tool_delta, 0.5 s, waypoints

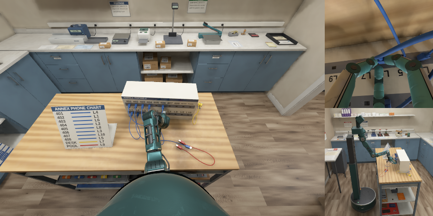R 8 728 525, 8 67 73, -75 -44 49, 12, tips 0 -11 156, 18 10 153, -11 6 152. Base. Head 0 50. Camera 807, 0 77 64, 100 0 0

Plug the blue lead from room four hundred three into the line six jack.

R499501502500500500488t500504499i494496497m500500500 B500500500
